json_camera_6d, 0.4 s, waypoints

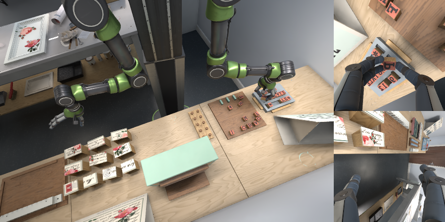R -553 77 828, -61 64 47, -64 -5 -77, 126, tips 0 -75 146, 12 74 147, -12 74 147. L 628 -96 957, 35 59 72, -71 -33 62, 23, tips 0 21 145, 12 -20 146, -12 -19 146. Base. Camera 1799, -10 -45 -89
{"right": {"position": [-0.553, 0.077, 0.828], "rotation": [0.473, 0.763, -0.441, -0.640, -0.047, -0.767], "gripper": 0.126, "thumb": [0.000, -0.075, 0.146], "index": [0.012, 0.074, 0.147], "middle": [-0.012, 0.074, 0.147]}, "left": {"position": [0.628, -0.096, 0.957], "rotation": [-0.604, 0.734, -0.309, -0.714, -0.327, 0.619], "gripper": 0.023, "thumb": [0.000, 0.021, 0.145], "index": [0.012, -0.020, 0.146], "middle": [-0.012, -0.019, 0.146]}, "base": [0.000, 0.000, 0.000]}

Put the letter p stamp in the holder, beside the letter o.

{"right": {"position": [-0.553, 0.077, 0.828], "rotation": [0.473, 0.763, -0.441, -0.640, -0.046, -0.767], "gripper": 0.126, "thumb": [0.000, -0.075, 0.146], "index": [0.012, 0.074, 0.147], "middle": [-0.012, 0.074, 0.147]}, "left": {"position": [0.642, -0.098, 0.956], "rotation": [-0.832, 0.527, -0.174, -0.516, -0.619, 0.592], "gripper": 0.008, "thumb": [0.000, 0.013, 0.142], "index": [0.012, -0.013, 0.144], "middle": [-0.012, -0.013, 0.144]}, "base": [0.000, 0.000, 0.000]}
